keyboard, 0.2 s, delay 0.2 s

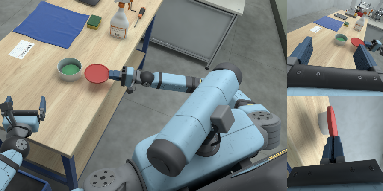R -1 945 810, -100 3 3, -3 -100 0, 3. L -269 746 480, -9 7 99, 100 -1 9, 94. Camera 1926, 13 79 59, 99 -16 0

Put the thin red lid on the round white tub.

R> a44 r3 w11 e3
